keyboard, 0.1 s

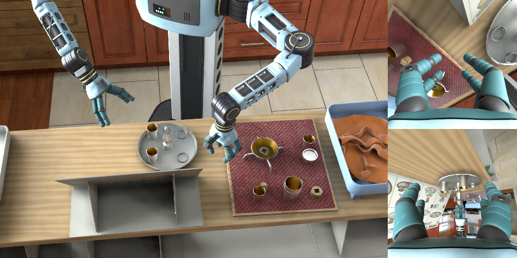R -262 1414 1215, 59 71 -40, 56 0 83, 112, tips 19 -66 131, 19 66 131, -19 66 131, -19 -66 131. L 96 1412 1039, 0 100 0, -75 0 66, 39, tips 19 27 131, 19 -27 131, -19 -27 131, -19 27 131. Base. Camera 1525, 0 78 63, 100 0 0

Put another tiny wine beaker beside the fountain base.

L> d11 f2 s11 q1
